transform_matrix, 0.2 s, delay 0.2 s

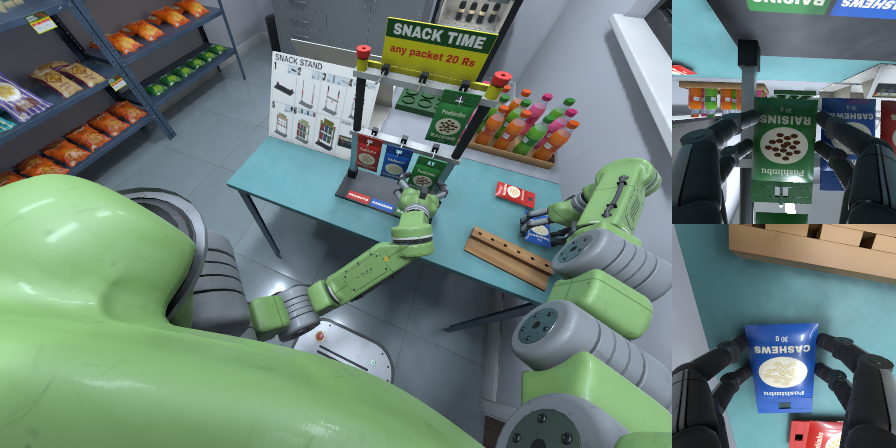R 663 -427 16, 0 0 -100, 0 100 0, 70, tips 19 -45 146, 18 41 147, -18 42 147, -18 -44 147. L 585 -27 146, 94 2 -34, -3 100 0, 58, tips 18 40 147, 18 -33 146, -18 -42 147, -18 43 146. Base. Camera 96 25 644, 47 21 -86, 40 -92 0
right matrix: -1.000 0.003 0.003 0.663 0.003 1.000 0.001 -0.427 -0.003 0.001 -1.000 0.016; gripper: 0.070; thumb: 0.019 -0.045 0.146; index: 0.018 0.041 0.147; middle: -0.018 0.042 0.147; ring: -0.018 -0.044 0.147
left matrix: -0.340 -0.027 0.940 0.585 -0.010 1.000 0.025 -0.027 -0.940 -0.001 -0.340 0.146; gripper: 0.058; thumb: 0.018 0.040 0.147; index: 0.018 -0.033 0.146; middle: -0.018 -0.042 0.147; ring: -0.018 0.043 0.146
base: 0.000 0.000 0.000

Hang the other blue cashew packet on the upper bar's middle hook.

right matrix: -1.000 0.003 0.004 0.663 0.003 1.000 0.000 -0.427 -0.004 0.000 -1.000 0.016; gripper: 0.055; thumb: 0.019 -0.040 0.146; index: 0.018 0.033 0.145; middle: -0.018 0.033 0.146; ring: -0.018 -0.036 0.146
left matrix: -0.339 -0.027 0.940 0.585 -0.010 1.000 0.025 -0.027 -0.941 -0.001 -0.340 0.143; gripper: 0.057; index: 0.018 -0.032 0.146; middle: -0.018 -0.033 0.146; ring: -0.018 0.034 0.146
